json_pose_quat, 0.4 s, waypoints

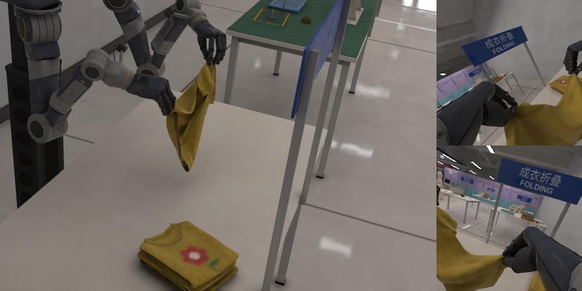R 468 -136 307, 36 44 -82, 90 6 43, 0, tips 13 38 125, 21 50 125, 4 49 126, -12 47 122, -28 49 109. L 477 131 356, 37 -39 -85, -79 35 -50, 0, tips 21 -46 122, 28 -55 127, 4 -46 123, -12 -47 122, -28 -49 110. Base. Camera 1116 -1482 1051, -29 82 -50, 91 39 11
{"right": {"position": [0.468, -0.136, 0.307], "rotation": [0.004, -0.618, -0.727, -0.299], "gripper": 0.000, "thumb": [0.013, 0.038, 0.125], "index": [0.021, 0.050, 0.125], "middle": [0.004, 0.049, 0.126], "ring": [-0.012, 0.047, 0.122], "little": [-0.028, 0.049, 0.109]}, "left": {"position": [0.477, 0.131, 0.356], "rotation": [0.057, -0.501, 0.820, -0.272], "gripper": 0.000, "thumb": [0.021, -0.046, 0.122], "index": [0.028, -0.055, 0.127], "middle": [0.004, -0.046, 0.123], "ring": [-0.012, -0.047, 0.122], "little": [-0.028, -0.049, 0.110]}, "base": [0.000, 0.000, 0.000]}

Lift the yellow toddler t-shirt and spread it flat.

{"right": {"position": [0.473, -0.125, 0.419], "rotation": [-0.133, -0.535, -0.768, -0.325], "thumb": [0.019, 0.073, 0.108], "index": [0.019, 0.030, 0.116], "middle": [0.005, 0.038, 0.120], "ring": [-0.012, 0.046, 0.122], "little": [-0.028, 0.050, 0.109]}, "left": {"position": [0.475, 0.103, 0.264], "rotation": [-0.078, -0.541, 0.798, -0.255], "thumb": [0.019, -0.070, 0.110], "index": [0.019, -0.035, 0.118], "middle": [0.005, -0.044, 0.121]}}
